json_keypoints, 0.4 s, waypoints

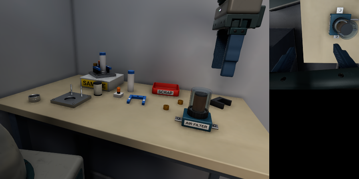R 266 -399 1055, -1 0 -100, 99 -16 -1, 78. Camera -85 -248 1109, 94 8 -32, 10 -99 4
{"arm": {"points": [266.5, -399.7, 1175.1, 217.5, -391.5, 1055.4, 314.2, -407.1, 1054.8]}}

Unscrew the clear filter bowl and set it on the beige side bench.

{"arm": {"points": [313.3, -399.7, 1165.3, 288.3, -357.6, 1045.3, 338.8, -441.7, 1045.3]}}
